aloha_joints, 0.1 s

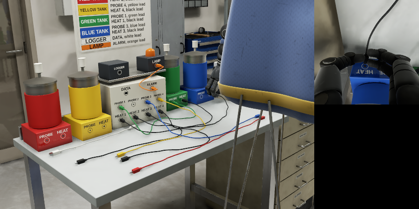R joints 82 71 -115 74 -45 3 14, 732 -796 42, 22 -2 -97, 13 99 1, 4, tips 0 -16 158, 15 10 160, -15 13 160. Torso joints 857. Base. Camera -270 896 575, 62 -73 -28, -77 -64 -3
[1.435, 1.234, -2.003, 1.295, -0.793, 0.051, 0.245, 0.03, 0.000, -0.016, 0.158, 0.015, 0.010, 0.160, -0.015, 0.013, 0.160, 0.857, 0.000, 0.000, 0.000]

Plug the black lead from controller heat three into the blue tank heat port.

[1.434, 1.230, -2.003, 1.286, -0.789, 0.058, 0.236, 0.00, 0.000, -0.010, 0.155, 0.015, 0.004, 0.157, -0.015, 0.007, 0.157, 0.857, 0.000, 0.000, 0.000]
